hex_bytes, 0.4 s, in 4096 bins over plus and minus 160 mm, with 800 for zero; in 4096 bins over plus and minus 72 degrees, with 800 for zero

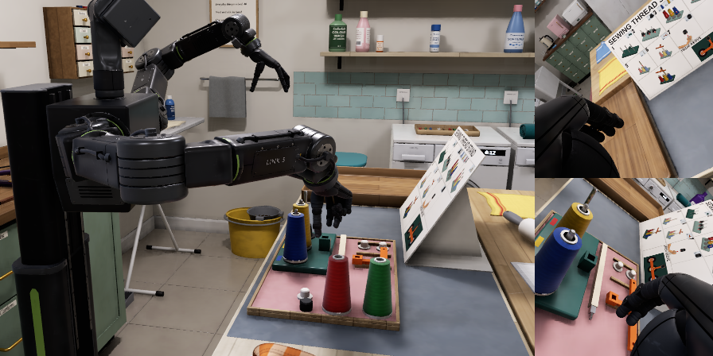R 115 352 990, 1 100 1, 53 -1 85, 51, tips 13 8 104, 20 71 105, 5 72 105, -8 34 55, -18 33 50. L 5 134 1583, 0 100 0, -100 0 3, 81, tips 13 10 103, 18 -89 104, 3 -90 105, -11 -90 102, -24 -88 86. Base. Camera 500, 0 25 97, 100 0 0

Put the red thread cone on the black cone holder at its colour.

6225E988380080080059D8008008008008008008008008008008008008008008008097FF7FD800800800000800800800800800800800800800800800800800800800800800800
